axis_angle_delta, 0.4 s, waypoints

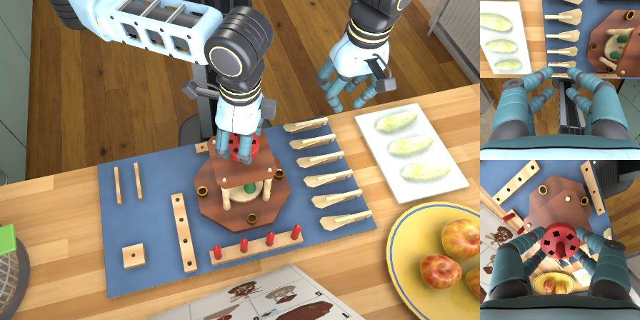R 533 25 198, 0 2 -100, -93 36 1, 40, tips 19 -27 130, 19 28 131, -19 29 131, -19 -28 131. L 470 212 230, 0 -1 -100, 18 -98 1, 20, tips 19 18 131, 19 -18 131, -19 -17 131, -19 18 131. Base. Camera 886 -4 738, -51 4 -86, 8 100 0

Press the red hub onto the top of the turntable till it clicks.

right position: 0.0 0.0 -0.6; gripper: 2.5; thumb: -0.1 2.1 -0.6; index: 0.3 -3.5 -1.5; middle: 0.3 -3.5 -1.5; ring: 0.3 3.4 -1.4
left position: 0.0 0.0 0.0; gripper: 2.0; thumb: 0.0 0.0 0.0; index: 0.0 0.0 0.0; middle: 0.0 0.0 0.0; ring: 0.0 0.0 0.0
